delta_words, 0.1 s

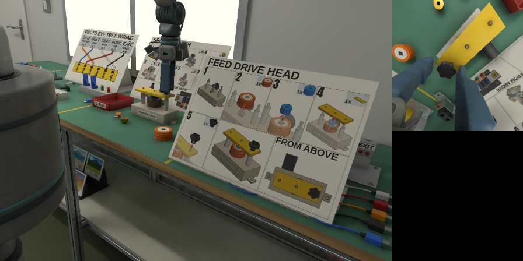R -83 244 1020, 1 100 0, 15 0 99, 50. Base. Camera 364, 2 37 93, 100 -6 0

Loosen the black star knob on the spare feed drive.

R right 7 near 2 cw 18 B500500500
